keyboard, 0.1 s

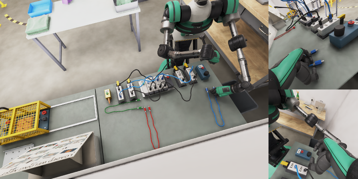R 425 732 580, -5 95 30, 99 -1 17, 12, tips 17 28 107, 17 66 108, 6 43 74, -10 40 66, -21 39 59. L 561 989 454, -1 97 24, 100 0 7, 11, tips 17 -29 106, 17 -66 108, 6 -43 74, -10 -40 66, -21 -39 59. Base. Camera 992, -8 89 45, 100 9 0

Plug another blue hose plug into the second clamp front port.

R> x1 L> w2 e1 x1
